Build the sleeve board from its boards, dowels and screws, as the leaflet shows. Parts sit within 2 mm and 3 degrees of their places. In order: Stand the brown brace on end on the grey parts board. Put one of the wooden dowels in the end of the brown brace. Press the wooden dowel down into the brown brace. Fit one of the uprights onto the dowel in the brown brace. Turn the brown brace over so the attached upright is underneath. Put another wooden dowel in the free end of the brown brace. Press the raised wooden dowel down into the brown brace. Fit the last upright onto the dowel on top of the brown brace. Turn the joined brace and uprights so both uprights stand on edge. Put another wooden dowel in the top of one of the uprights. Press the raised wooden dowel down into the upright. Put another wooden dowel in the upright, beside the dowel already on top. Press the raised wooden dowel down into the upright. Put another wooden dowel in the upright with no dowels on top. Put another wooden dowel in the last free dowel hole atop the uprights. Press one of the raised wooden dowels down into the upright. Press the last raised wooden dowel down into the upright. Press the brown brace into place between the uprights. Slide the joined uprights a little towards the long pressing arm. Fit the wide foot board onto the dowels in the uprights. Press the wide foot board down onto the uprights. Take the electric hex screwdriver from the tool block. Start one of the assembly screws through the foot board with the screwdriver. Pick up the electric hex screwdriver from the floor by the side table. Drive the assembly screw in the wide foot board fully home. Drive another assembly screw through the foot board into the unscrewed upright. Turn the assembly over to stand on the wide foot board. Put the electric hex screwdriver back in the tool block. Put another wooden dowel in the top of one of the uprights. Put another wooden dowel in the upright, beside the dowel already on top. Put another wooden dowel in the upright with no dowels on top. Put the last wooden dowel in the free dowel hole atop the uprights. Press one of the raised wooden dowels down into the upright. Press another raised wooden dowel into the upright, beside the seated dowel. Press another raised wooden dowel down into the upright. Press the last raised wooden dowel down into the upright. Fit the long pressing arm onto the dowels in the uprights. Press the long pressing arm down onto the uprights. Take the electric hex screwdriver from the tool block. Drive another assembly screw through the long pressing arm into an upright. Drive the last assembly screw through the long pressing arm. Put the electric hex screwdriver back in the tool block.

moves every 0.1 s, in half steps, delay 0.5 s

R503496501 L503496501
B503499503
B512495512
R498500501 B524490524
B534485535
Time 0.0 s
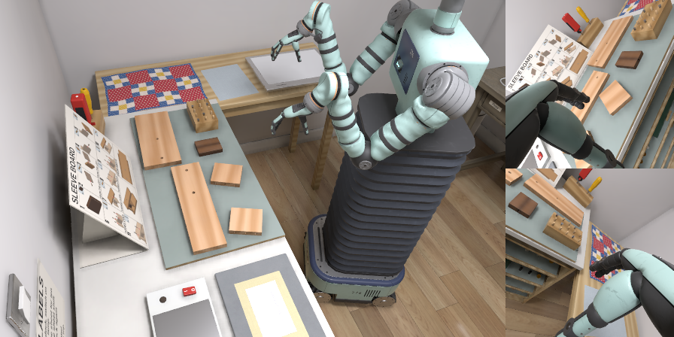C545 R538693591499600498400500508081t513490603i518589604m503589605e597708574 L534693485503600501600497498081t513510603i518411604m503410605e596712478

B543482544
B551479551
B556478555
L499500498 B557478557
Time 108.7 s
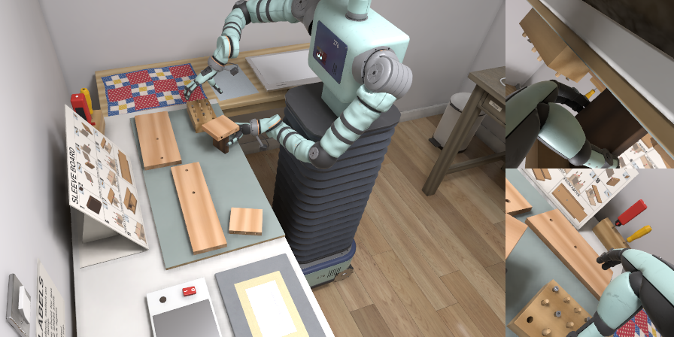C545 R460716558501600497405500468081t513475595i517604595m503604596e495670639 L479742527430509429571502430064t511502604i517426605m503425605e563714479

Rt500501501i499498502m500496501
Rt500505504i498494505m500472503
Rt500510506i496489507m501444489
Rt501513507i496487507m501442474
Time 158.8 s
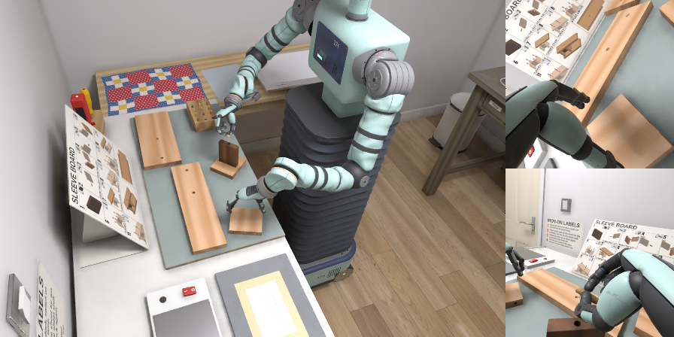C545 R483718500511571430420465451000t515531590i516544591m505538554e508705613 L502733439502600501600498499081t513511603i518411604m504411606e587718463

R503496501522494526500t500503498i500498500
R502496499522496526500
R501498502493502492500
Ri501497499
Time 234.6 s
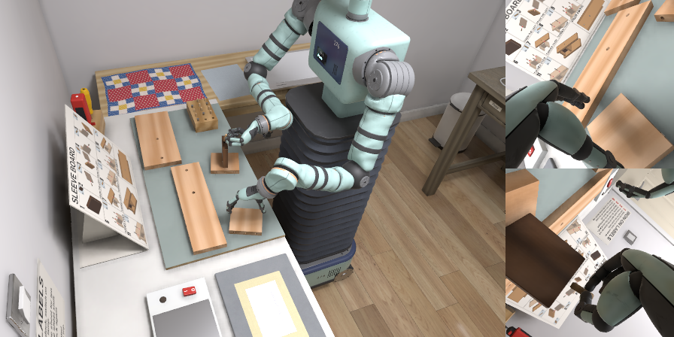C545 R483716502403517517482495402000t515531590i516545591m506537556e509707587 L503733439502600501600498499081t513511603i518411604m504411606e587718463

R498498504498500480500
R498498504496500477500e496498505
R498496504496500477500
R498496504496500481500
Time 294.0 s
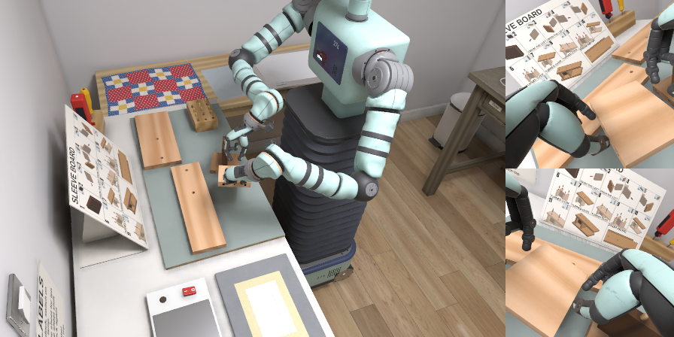C545 R493718481501593464400501501009t513524603i514555604m505536557e494683567 L492715454502592538600496505015t512480604i513441606m505464560e584706440

Rm500501502
hold
Rt500503500i500498500 Lt500497500i500504500
R500502504t500505500i500495500 L499502503t500495500i500506500
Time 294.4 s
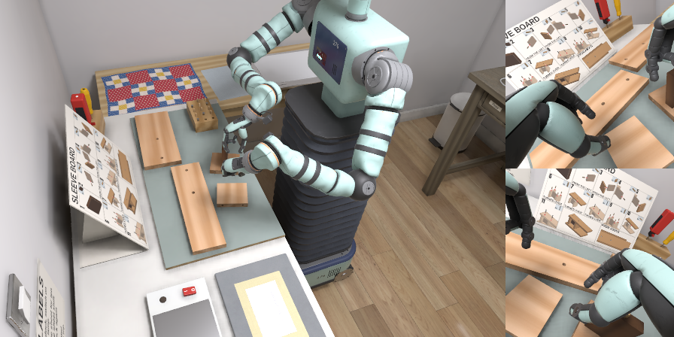C545 R492717483500593464400501501017t512519604i513560605m505536561e494684568 L492714455501592538600497504017t513481604i513439606m505464562e584705439

R500508500 L500508500i500506500
R501516497503500501500t500504500i500495500 L502516499500498500500t500496500i500507500
R501526497504498500500t500504500i500495500 L502524499t500496500i501507500
R499536498505498501500i500495500e501498495 L501534497503498501500i501507500e505516520
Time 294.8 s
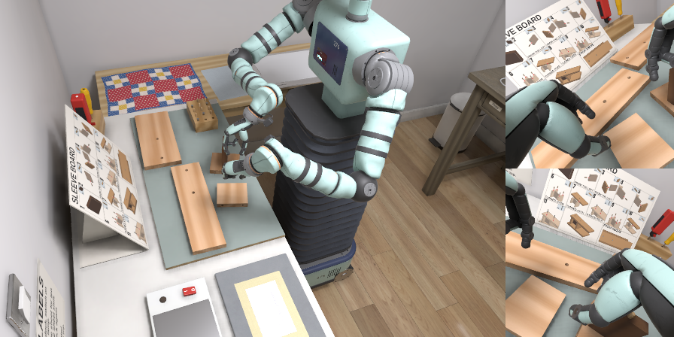C545 R492717483500593464400501501017t512519604i513560605m505537563e494684568 L492714455501592538600497504017t513481604i513440606m505464562e584705439

R496544498507498500500t500503500i500495500 L500542493503498501500t500496500i501507500
R495546499506496499500t500504500i500495500 L500546493502498499500t500496500i501507499
R496546498504496500500i501495500 L500548496502496499500t500496500i501507499
R498546497505498501500t500504500i501495500 L500550496t499496500
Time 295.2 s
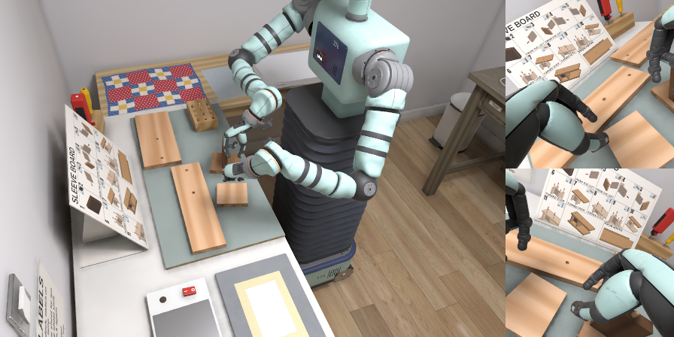C545 R492723482501594467400501501008t513525604i513554605m505537563e495685567 L492720454501592539600497505007t513475604i513449606m505464562e585707441

R499546498505498501500t500504500i501495500 L501548495501498502500t500496500i500502500
R499546498t500504500i501495500 L500546496t500495500
R497544499502500499500t500504500i500496499e510504489 L501546497500498500500t500495500e499512522
R498536501t500504500 L503538501t500495500
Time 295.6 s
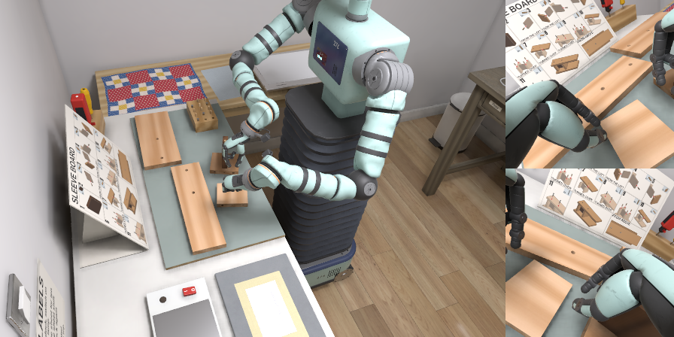C545 R491733481501596471400501499002t513528604i513549606m505537563e496686565 L492729453501591541600496507000t513472604i514456605m505464562e586710445

R501530502t500504500 L502528503t500497499i500504499
R502520503t500502499i500498499m500500499 L501518502t501492497i501509497m500500498
R502510503t500506498i501493498m500500498 L501510502t501488495i502513495m500500497
Rt501511496i502487496m500500497 Lt502486495i503515494
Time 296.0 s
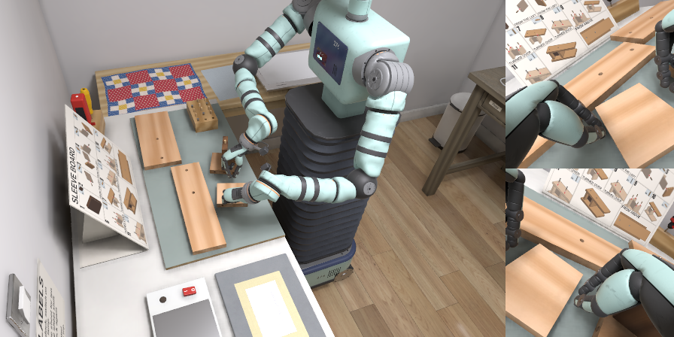C545 R490744480501597474400501498000t513532604i514544606m505537563e499688563 L491741451500591542600496508000t513468605i514457605m505464562e587713449

Rt502513495i503486494m500500497 Lt502486495m500500497
Rt502513495i503486494m500500497 Lt502490497i502509497m500500497
Rm500500497 Lt501494498i500503499
Lt501495499i500501500m500500499
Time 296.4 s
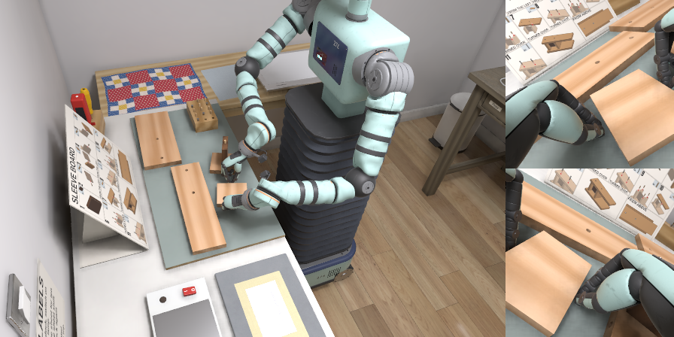C545 R490749480501597474400501498000t512534604i514543605m505537562e501689563 L492746451500591542600496508000t512466604i514459605m505464560e587714451

Rm500500497 Lm500500502
Lt502486495i502511495m500500501
Rm500500498 Lm500499499
R501496502m500500498 L500496504t501494498i500504498m500500498
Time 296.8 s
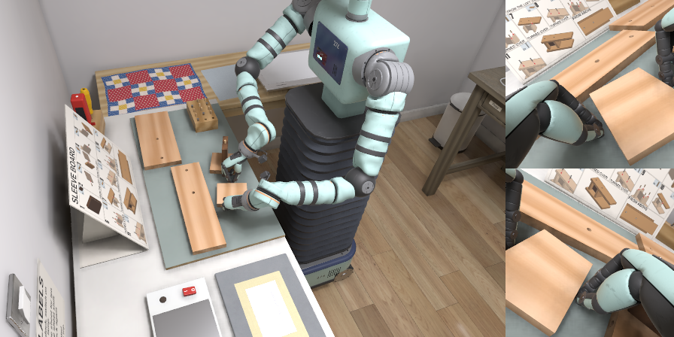C545 R490749480501597474400501498000t512535604i514542605m505537558e501689563 L492746451500591542600496508000t512467605i515460605m505464557e587714451

R502496496m500500498 L502494511t502498500i498498501m500500501
R502496492m500500498 L501492513m500500503
R502496492m500501498 L500494512t504484494i502514494m500500501
R502496492 L500496512t503484494m500500498
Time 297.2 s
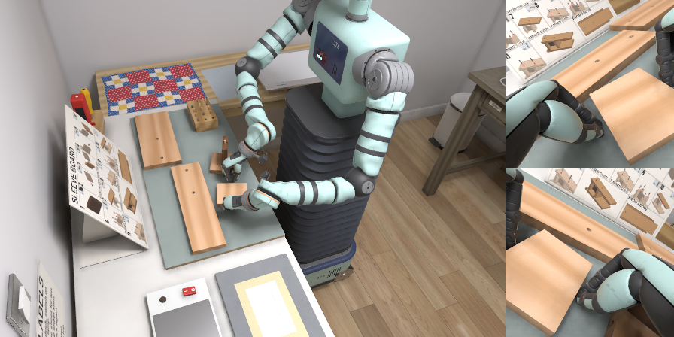C545 R490749480501597474400501498000t512535604i514542605m505537555e501689563 L492746451500591542600496508000t510466605i517461604m505463557e587714451

L501498513t503486494i503514494
Lt503488495m500500497
R502496496 L498498513m500500497
Lt504487495i503515494
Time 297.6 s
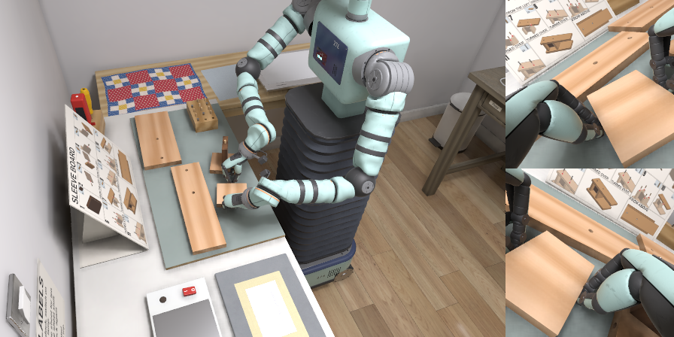C545 R490749479501597475400501498000t512535604i514542605m505537553e502689561 L491746452500591541600496508000t511465605i514457605m505463559e587714451

R503496498 Lt504486495
Lm500499498
Lt503491497i501508497m500499499
R504494495 L500496512t503498500i500501500m500500502
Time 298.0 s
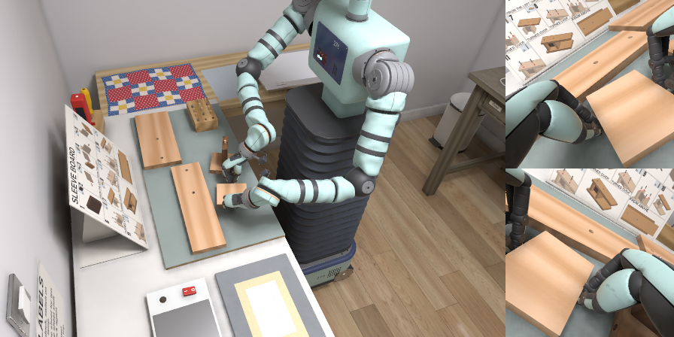C545 R490749479501597475400501498000t512535604i514542605m505538552e502689561 L491746452500591541600496509000t510464604i514458605m505463555e587714451

R504492495 L500494512t503498500i500500501m500501505
R504490495 L500492512t503496499i500502499m500501506
R502488496 L500490512t503487495i502512495m500500503
R502486496 L500486512t503485494i503516494m500499499
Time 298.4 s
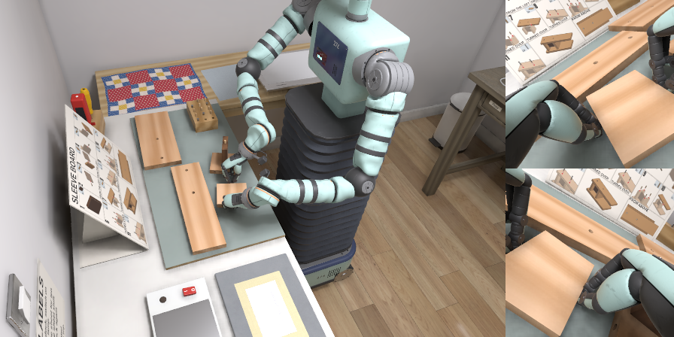C545 R490749479501597475400501498000t512535604i514542605m505538552e502689561 L491746452500591541600496509000t510465604i514459605m505463553e587714451

R502482496 L501484513m500500497
R503480498 L501482513
R505478497 L500478512t504488496i502513495m500500498
R504476495 L500476512t504492497i502509496m500499498
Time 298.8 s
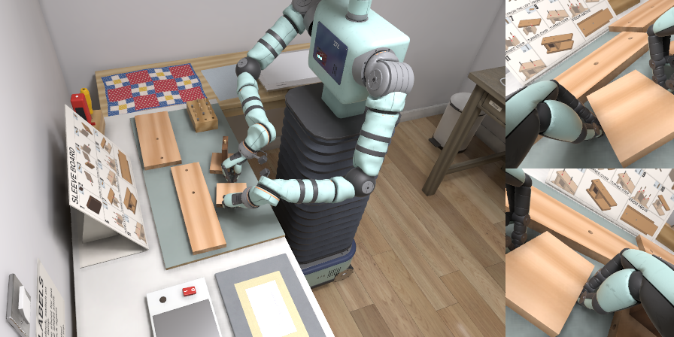C545 R490748479501597475400501498000t512535604i514542605m505538552e501689561 L491745452500591541600496509000t511464604i514456605m505464559e587714451

R504476495 L500478512t504494499i500506498m500499499
R506478494 L501482513t504502501i497494502m500500502
R504480495 L500484512t506488496i500507497
R502484496 L499488510t506502501i499495502
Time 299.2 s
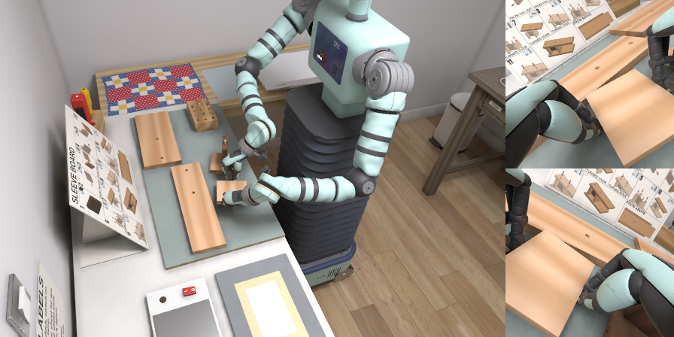C545 R490745479501597475400501498000t512535604i514542605m505538552e501688562 L491741452500591541600496509000t509463604i515459605m505463556e588713450

Lt506502501m500500503
L500496512m500500504
Lt506500501i499497501m500500504
Lt507488496i502509496m500501500
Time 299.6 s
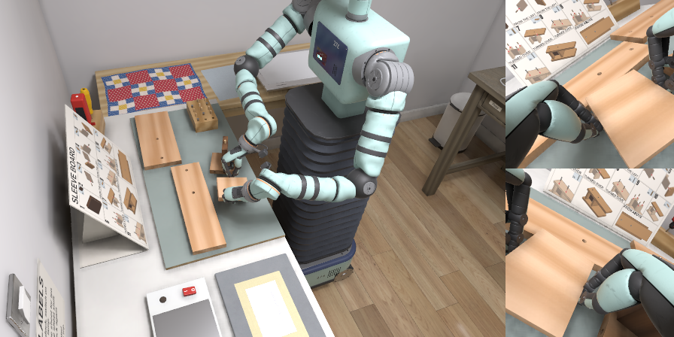C545 R490741479501597475400501498000t511535604i514542605m505538552e500688562 L492738452500591541600496508000t507462604i515462604m505463556e587712448

Lm500500497
Lt506501501i500496501m500500497
Li499495502m500500499
Lt507491497i501507497m500500501
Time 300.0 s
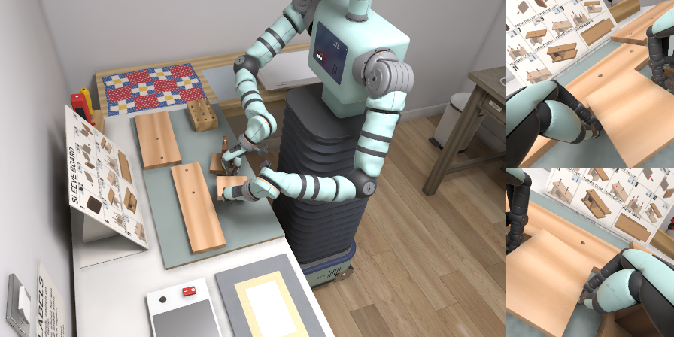C545 R490740479501597475400501498000t511535604i514542605m505538552e500688562 L491737452500591541600496508000t507463604i515461604m505463560e587712448

Lt507488496i502510496m500500499
Lt507492497i501506497m500500498
Lt506503501i499495501m500500499
Lm500500502
